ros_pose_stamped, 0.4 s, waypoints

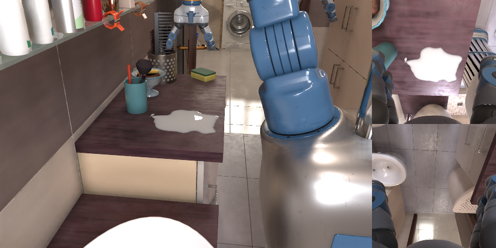R 446 40 1198, 0 0 -100, 0 100 0, 115, tips 0 -72 116, 15 70 117, -15 70 117. L 409 398 1112, 4 2 -100, 7 -100 -2, 114, tips 0 69 117, 15 -68 119, -15 -68 119. Camera -614 287 1329, 89 11 -44, 12 -99 0
right_pose: {position: {x: 0.4463, y: 0.0396, z: 1.1979}, orientation: {x: 0.000, y: -1.000, z: 0.000, w: 0.000}}
right_gripper: {position: 0.1146}
right_thumb: {thumb_x: 0.0000, thumb_y: -0.0716, thumb_z: 0.1158}
right_index: {index_x: 0.0153, index_y: 0.0704, index_z: 0.1174}
right_middle: {middle_x: -0.0153, middle_y: 0.0704, middle_z: 0.1174}
left_pose: {position: {x: 0.4086, y: 0.3985, z: 1.1124}, orientation: {x: -0.999, y: -0.037, z: -0.020, w: 0.010}}
left_gripper: {position: 0.1138}
left_thumb: {thumb_x: 0.0000, thumb_y: 0.0686, thumb_z: 0.1172}
left_index: {index_x: 0.0152, index_y: -0.0678, index_z: 0.1186}
left_middle: {middle_x: -0.0152, middle_y: -0.0678, middle_z: 0.1186}

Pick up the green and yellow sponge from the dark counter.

right_pose: {position: {x: 0.4459, y: 0.0394, z: 1.1983}, orientation: {x: 0.000, y: -1.000, z: 0.000, w: 0.000}}
left_pose: {position: {x: 0.4830, y: 0.3674, z: 1.0924}, orientation: {x: -0.985, y: -0.147, z: -0.079, w: 0.050}}
left_gripper: {position: 0.1019}
left_thumb: {thumb_x: 0.0000, thumb_y: 0.0603, thumb_z: 0.1162}
left_index: {index_x: 0.0152, index_y: -0.0593, index_z: 0.1180}
left_middle: {middle_x: -0.0152, middle_y: -0.0593, middle_z: 0.1180}
